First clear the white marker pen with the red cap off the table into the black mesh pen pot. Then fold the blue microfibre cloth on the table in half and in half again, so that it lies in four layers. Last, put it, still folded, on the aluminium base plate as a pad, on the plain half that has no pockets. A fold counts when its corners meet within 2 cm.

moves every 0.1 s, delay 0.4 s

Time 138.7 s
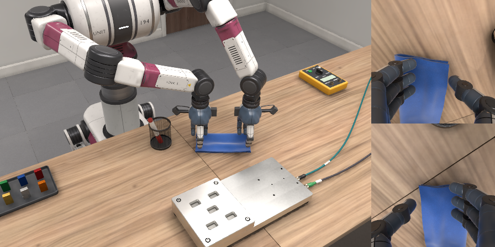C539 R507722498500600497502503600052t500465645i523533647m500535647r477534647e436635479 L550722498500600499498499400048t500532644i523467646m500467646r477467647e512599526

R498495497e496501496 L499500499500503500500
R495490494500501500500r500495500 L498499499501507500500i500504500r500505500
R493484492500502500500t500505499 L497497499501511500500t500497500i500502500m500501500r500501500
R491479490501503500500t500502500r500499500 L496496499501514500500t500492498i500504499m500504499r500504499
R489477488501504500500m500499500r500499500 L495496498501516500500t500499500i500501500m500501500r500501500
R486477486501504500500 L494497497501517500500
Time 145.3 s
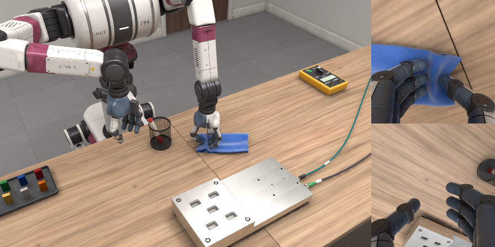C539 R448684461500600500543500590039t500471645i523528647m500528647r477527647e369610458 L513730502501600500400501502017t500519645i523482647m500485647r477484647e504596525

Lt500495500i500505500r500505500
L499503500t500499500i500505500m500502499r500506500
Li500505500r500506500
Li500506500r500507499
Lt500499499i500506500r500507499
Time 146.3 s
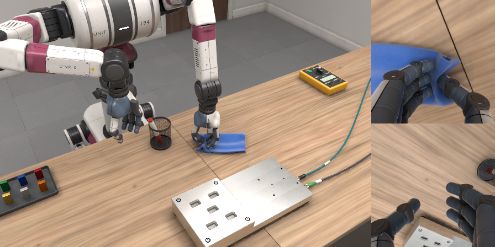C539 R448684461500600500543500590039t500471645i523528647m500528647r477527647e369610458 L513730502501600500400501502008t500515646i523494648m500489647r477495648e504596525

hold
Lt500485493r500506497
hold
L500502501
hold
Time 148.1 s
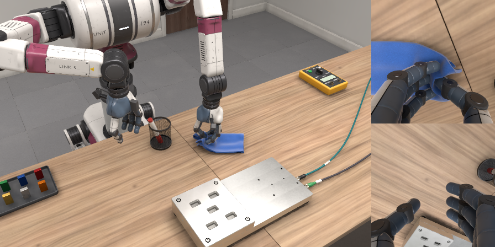C539 R448683461500600500543500590039t500471645i523528647m500528647r477527647e369610458 L515724502496600500400496502004t500511644i523501644m500489647r477501645e509592529

R500500500 L510496500501500504500
L510498501500500504500
L510499500500500504500
L510500500500500504500
L510500499500500504500
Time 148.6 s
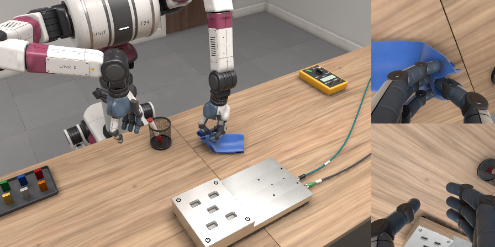C539 R448683461500600500543500590039t500471645i523528647m500528647r477527647e369610458 L519721502488599500401488502004t500511644i523501644m500489647r477501645e517590533

L510500499500500504500
L511501499500500504500
L510501500500500504500
L510500500500500504500
L510500500500500503500
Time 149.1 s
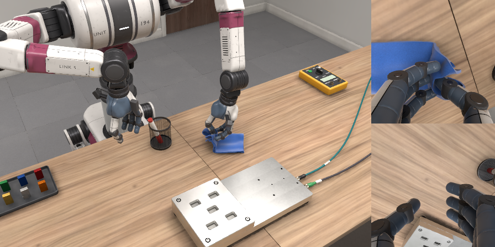C539 R448683461500600500543500590039t500471645i523528647m500528647r477527647e369610458 L524720502481598500402481502004t500511644i523501644m500489647r477501645e525592537

L509501500500500503500
L508503500500500504500
L508505499500500504500
L508506500500500504500
L508506500500500503500
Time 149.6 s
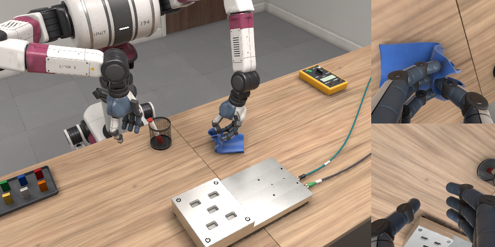C539 R448683461500600500543500590039t500471645i523528647m500528647r477527647e369610458 L529720501474597501403474502004t500511644i523501644m500489647r477502645e532596540

L507505500500500502500
L504504500500500502500
L502502500
hold
hold
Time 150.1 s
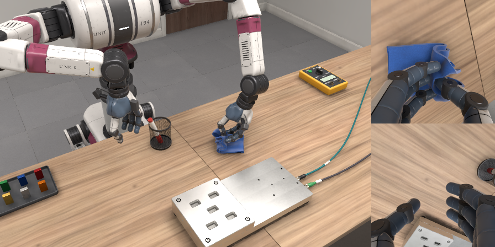C539 R448683461500600500543500590039t500471645i523528647m500528647r477527647e369610458 L533723501468595501405468502004t500511644i523501644m500489647r477502645e537601542

hold
Li500496500r500496500
hold
Li500496500r500496500
Li500496500r500496500
Li500496500r500496500
Li500495500r500496500
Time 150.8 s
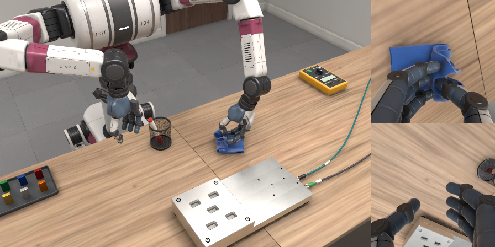C539 R448683461500600500543500590039t500471645i523528647m500528647r477527647e369610458 L534724501467594501406467502003t500510644i523500644m500489647r477500645e539603543

Li500495501r500496500
Li500494501r500495500
Li500494501r500495500
Li500494501r500494501
Li500494501r500494501
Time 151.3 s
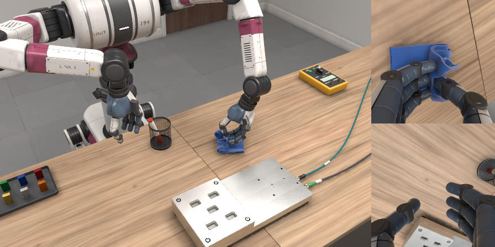C539 R448683461500600500543500590039t500471645i523528647m500528647r477527647e369610458 L534723501467594501406467502003t500509644i523494644m500488647r477494644e539603543

Li500494501r500493501
Li500494501r500493501
Li500494501r500493501
Li500494501r500493501
Li500494501r500493501
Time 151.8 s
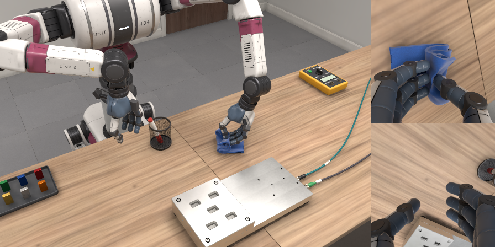C539 R448683461500600500543500590039t500471645i523528647m500528647r477527647e369610458 L534723501467594501406467502003t500509644i523486645m500488647r477487645e539603543

Li500494500r500493501
Lt500500499i500494500m500500499r500494500
Lt500506501i500494500m500496499r500493500
Li500493500m500496499r500493500
Li500493500m500496499r500493500
